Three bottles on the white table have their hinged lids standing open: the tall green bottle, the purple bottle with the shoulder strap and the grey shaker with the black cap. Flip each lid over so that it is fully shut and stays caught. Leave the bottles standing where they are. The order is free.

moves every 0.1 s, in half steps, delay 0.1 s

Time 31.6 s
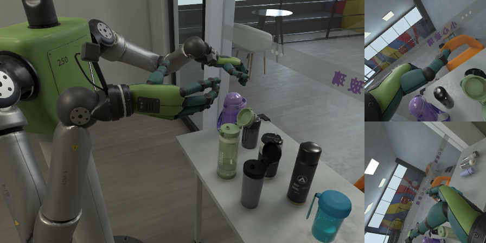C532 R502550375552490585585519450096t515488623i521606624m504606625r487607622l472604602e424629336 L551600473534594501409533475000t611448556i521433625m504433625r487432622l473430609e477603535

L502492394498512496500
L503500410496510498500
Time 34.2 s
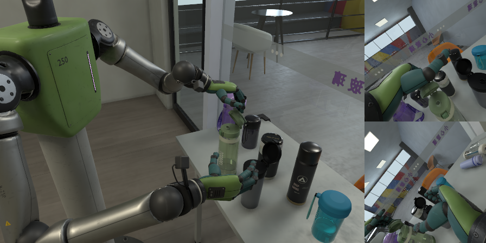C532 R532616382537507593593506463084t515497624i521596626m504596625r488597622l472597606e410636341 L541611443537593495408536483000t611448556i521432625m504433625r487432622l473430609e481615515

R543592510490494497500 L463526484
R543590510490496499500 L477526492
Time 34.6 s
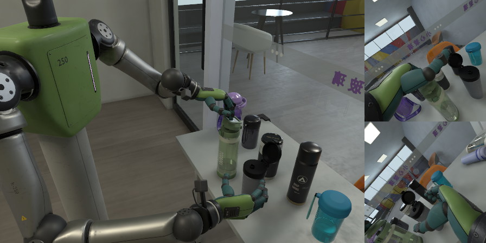C532 R541636385533512594594503466084t515497624i521596626m504596625r488597622l472597606e418636347 L533616439537593495408536483000t611448556i521433625m504433625r487432622l473430609e478618513

R531568509492496499500 L498520498r500501499
R522548506494498499500 L500516500
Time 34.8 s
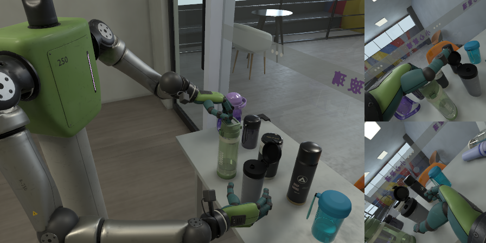C532 R545646386531515594595501469084t515497624i521596626m504596625r488597622l472597606e424636351 L532618439537593496408536483000t611448556i521433625m504433625r487432622l473430609e477619513

R510522503 Lr500502500
R504506500 L502514500r500504501
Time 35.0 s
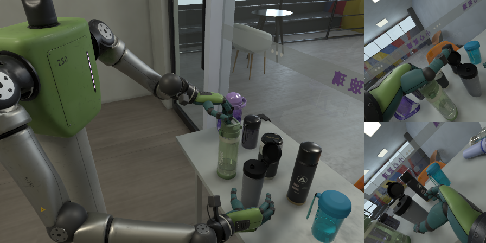C532 R548651386530517594595500470084t515497624i521596626m504596625r488597622l472597606e427635354 L532619439538593496408537483000t611448556i521433625m504433625r487431621l473430609e476620514

Lr500506502
hold
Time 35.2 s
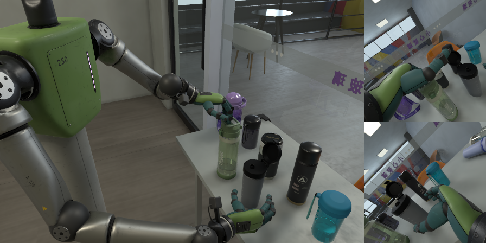C532 R548652386530517594595500470084t515497624i521596626m504596625r488597622l472597606e428635355 L532619439538592496409537483000t611448556i521433625m504433625r487431620l473430609e476620514

Lr500506501
R502500502 L500514500r500505501
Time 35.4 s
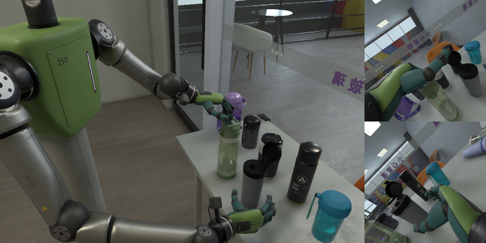C532 R548652386530517594595500470084t515497624i521596626m504596625r488597622l472597606e428635355 L532618439538592496409537483000t611448556i521433625m504433625r487433622l473430609e477619514

R511504513498498500500 L505496494
R521508530 L513472487r500504499e524488480
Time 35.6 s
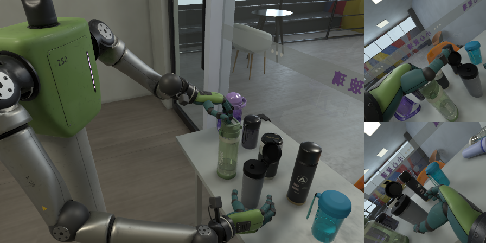C532 R548652386530517594595500470084t515497624i521596626m504596625r488597622l472597606e428635355 L532618439538592496409537483000t611448556i521433625m504433625r487433622l473430609e477619513

R524512546500498500500 L539454466496502502500r500500498e540480460
R519512558 L559452445496504500500r500496499e548476440
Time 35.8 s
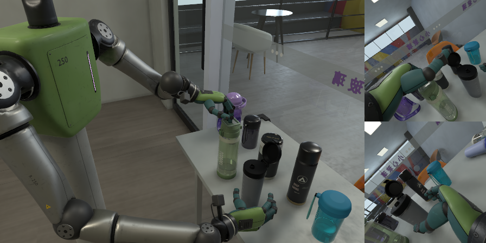C532 R550653389529518594596500471084t515497624i521596626m504596625r488597622l472597606e431634356 L533616437537593496408536483000t611448556i521433625m504433625r487437623l473430609e479618511

R519510558 L575468429496506498500e545476432
R515510552 L579486425498506498500r500497500e537478431
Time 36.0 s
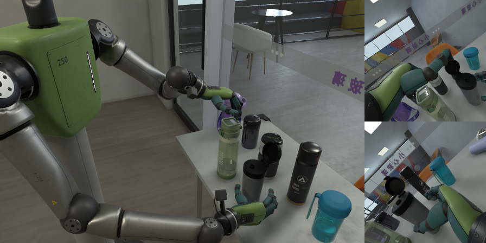C532 R552654396528517594596500471084t515497624i521596626m504596625r488597622l472597606e433634360 L540611432537593494408536484000t611448556i521433625m504433625r487435621l473430609e484616505

R512508543 L580494423498506498500e533478431
R509506531 L580496423496506498500e529476432
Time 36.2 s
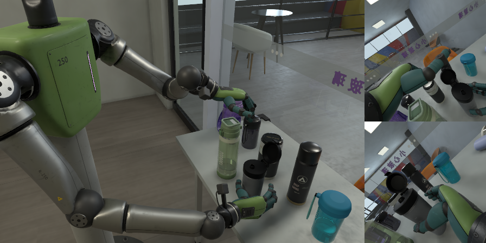C532 R554655401528517594596500471084t515497624i521596626m504596625r488597622l472597606e435634364 L548609424537593493408536486000t611448556i521433625m504433625r487433621l473430609e488613497

R504504516 L569494434e524476442
L553492449498504498500
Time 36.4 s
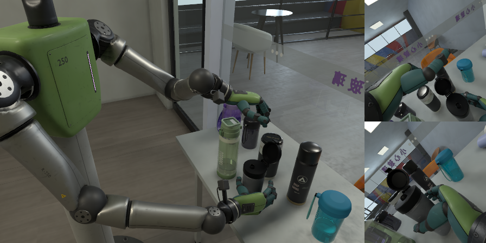C532 R555656405529517594596500471084t515497624i521596626m504596625r488597622l472597606e436633366 L557609415537593492408536488000t611448556i521433625m504433625r487432621l473430609e492611490

L531492469
hold
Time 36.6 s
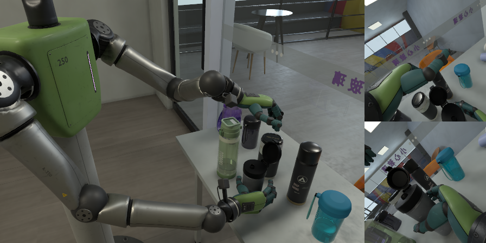C532 R555656406529517594596500471084t515497624i521596626m504596625r488597622l472597606e436633367 L563608409537592491407536489000t611448556i521433625m504433625r487432621l473430609e494608484

hold
hold
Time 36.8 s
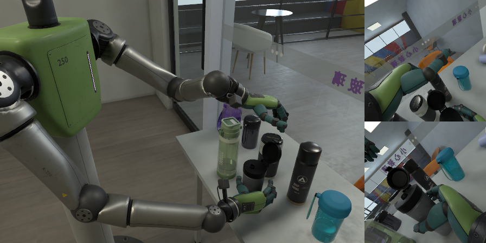C532 R555656406529517594596500471084t515497624i521596626m504596625r488597622l472597606e436633367 L564607408538592490408536489000t611448556i521433625m504433625r487432621l473430609e494607483

Rt500502500i500499500m500498500r500498500l500498501 L523524514500500498500t500500499l504499500
Rt500507500i500494500m500492500r500492500l501493503 L544548526
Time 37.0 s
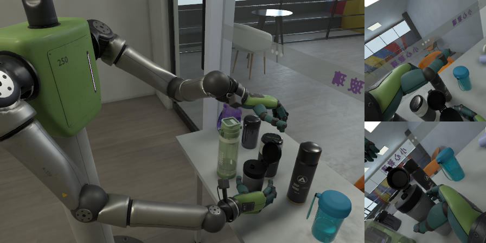C532 R555656406529518594596500471084t515497624i521596626m504596625r488597622l472597606e436633367 L564607408538592490408537489000t611448556i521433625m504433625r487432621l473430609e494607483

Rt500511500i500490500m500488500r500488500l501489503 L540562524
Rt500511500i500490500m500488500r500488500l500489502 L525568512t500499499
